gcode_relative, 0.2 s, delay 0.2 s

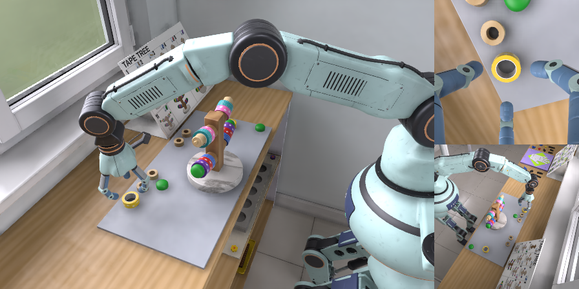R 607 220 79, 2 -12 -99, -62 77 -10, 62, tips 0 -39 147, 34 19 146, -34 20 147. Base. Camera 147 674 708, 31 -71 -63, -92 -40 -1

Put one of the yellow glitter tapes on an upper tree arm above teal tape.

G91 G1 X1.4 Y0.0 Z-0.8 A0.8 B0.5 C0.5 S62.1
